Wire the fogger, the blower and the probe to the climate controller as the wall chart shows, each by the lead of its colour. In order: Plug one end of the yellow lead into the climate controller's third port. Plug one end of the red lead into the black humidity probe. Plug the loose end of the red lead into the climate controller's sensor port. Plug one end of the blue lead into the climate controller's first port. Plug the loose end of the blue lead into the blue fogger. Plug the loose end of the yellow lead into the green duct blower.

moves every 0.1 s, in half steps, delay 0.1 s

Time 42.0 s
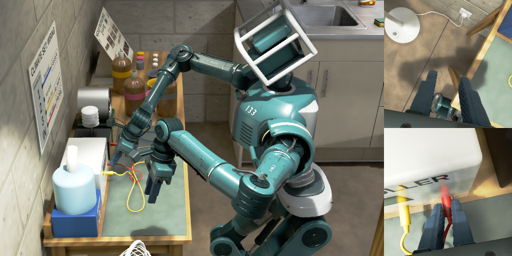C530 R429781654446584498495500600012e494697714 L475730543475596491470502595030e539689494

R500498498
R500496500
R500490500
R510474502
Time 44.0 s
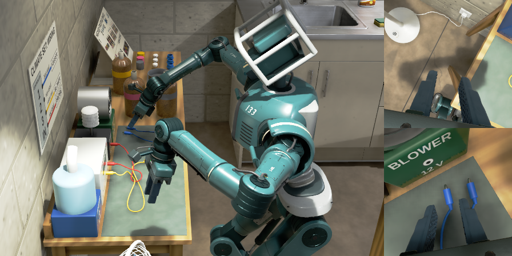C530 R440781725449585512523500597031e530702750 L475730543475596491470501595030e539689494

hold
hold
R500500500
R498502500500500500495
R494510500
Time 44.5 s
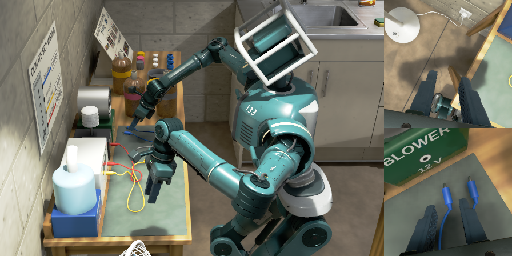C530 R440783724449585512523500597031e530703749 L475730543475596491470502595030e539689494

R488518502
R482526504500498500500
R480530502500496502500
R484528502502496502500
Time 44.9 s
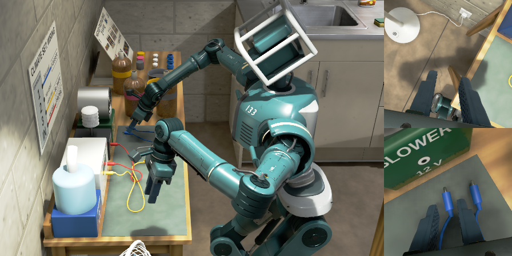C530 R437788725449585512522500598026e526704748 L475730543475596491470502595030e539689494

R488520502
R494510502500498500500
hold
hold
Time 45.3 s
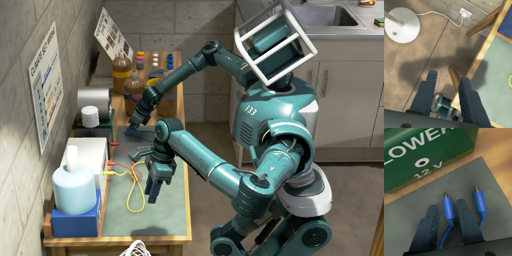C530 R435790725448585511520499598026e524705747 L475730543475596491470502595030e539689494

R500500500500500500475
hold
hold
hold
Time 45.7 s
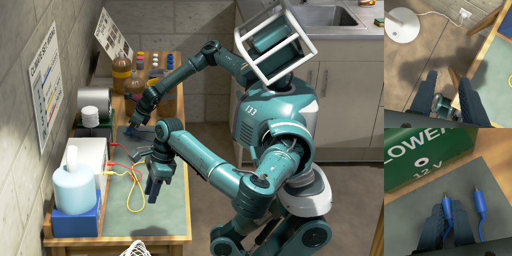C530 R435790725448585511520499598012e524705747 L475730543475596491470502595030e539689494

hold
hold
R500474500
R500446498
R502416492500498500500
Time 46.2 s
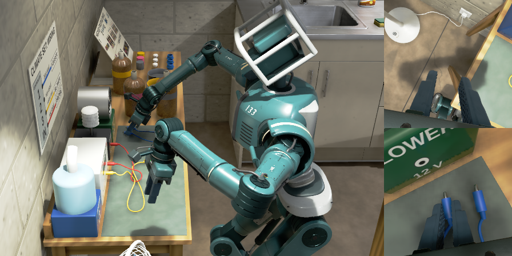C530 R435787725448585511520499598011e526703747 L475730543475596491470502595030e539689494

R504400482
R505406450500496500500e508468502
R508426414500494500500
R511460386500492498500
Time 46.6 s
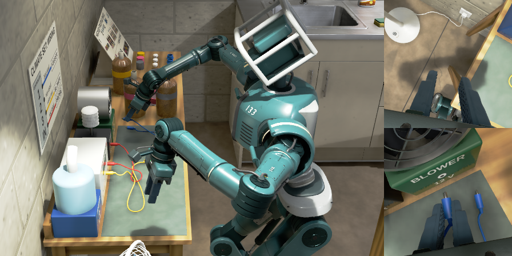C530 R436768718448585510518500598011e528698748 L475730543475596491470502595030e539689494

R515486372500492498500
R515500364500492500500
R513504362500492500500e429484448
R513504364500492500500e426484440
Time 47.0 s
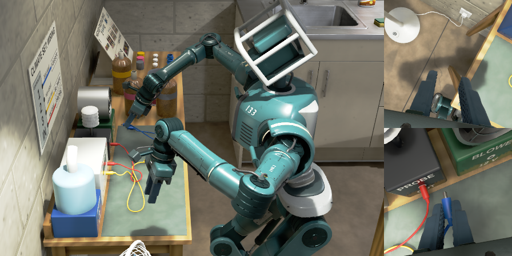C530 R439765691448585507512499599011e516695740 L475730543475596491470502595030e539689494

R515506368500492500500e428488434
R515506368498492500500e430492426
R515506368498492500500
R513502368500490500500
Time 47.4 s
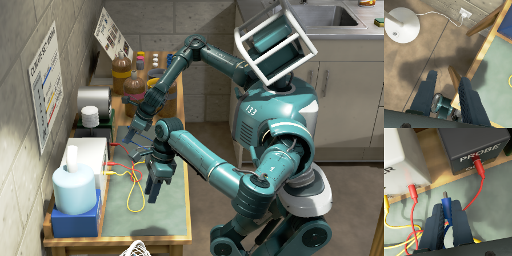C530 R442766663447585504507499600011e501693725 L475730543475596491470502595030e539689494

R513502366500490500500
R513504362500492500500
R513508360500492500500
R503520364498492500500
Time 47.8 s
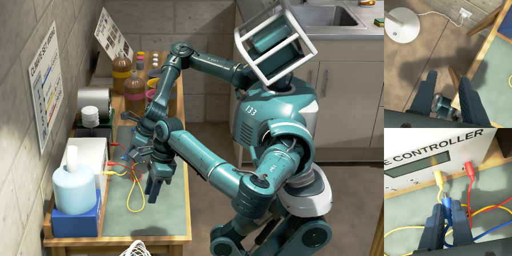C530 R445767635447585502501499600011e489694702 L475730543475596491470502595030e539689494

R489532376498492500500
R472550413
R457560451500496500500
R458558483
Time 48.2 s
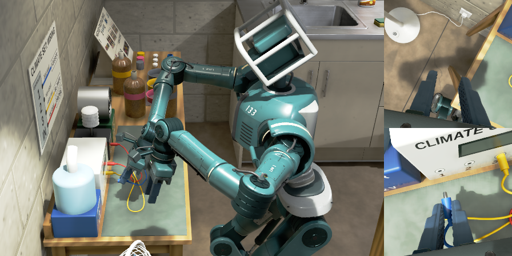C530 R442775613448585499497499600011e485702683 L475730543475596491470502595030e539689494

R468542497
R482522502
hold
hold
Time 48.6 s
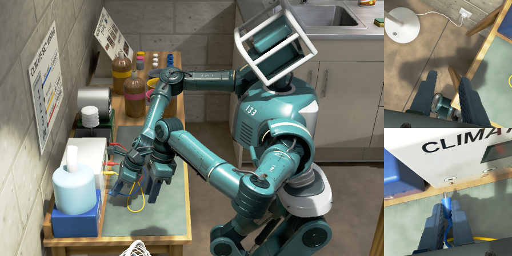C530 R436782611448585499496499600011e485706681 L475730543475596491470502595030e539689494

hold
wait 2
R498498504
R496496508
R496494510500498500500
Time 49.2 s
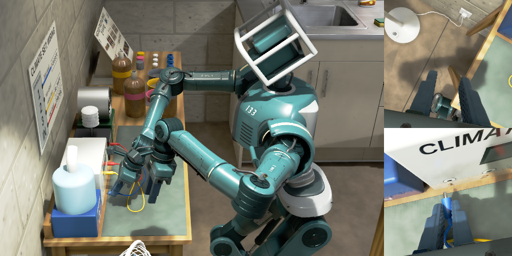C530 R436782612447585499496499600011e485706682 L475730543475596491470501595030e539689494

R496494510
R496494510
R492496506
R488500502
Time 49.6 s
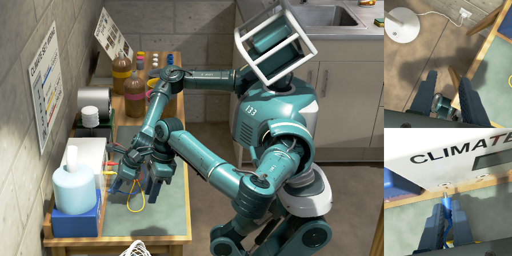C530 R435781614447585498495499600011e485705684 L475730543475596491470501595030e539689494

R488500500
R488500500
R488498500498500502500
R488500500
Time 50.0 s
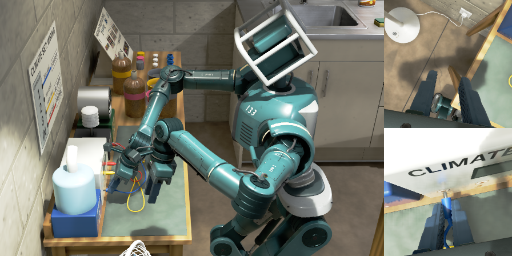C530 R433781614448585498495499600012e485705683 L475730543475596491470501595030e539689494

R486498504
R482498504
R480498504
R478498505
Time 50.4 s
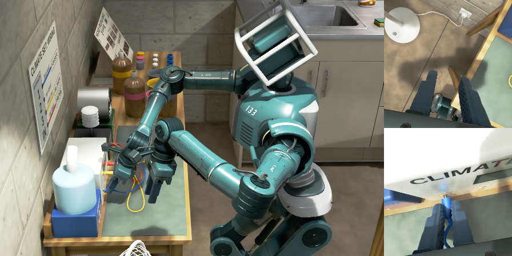C530 R432781614448585497494500600011e485706683 L475730543475596491470501595030e539689494

R476498505
R476498505
R498500502500500502500
R500500504
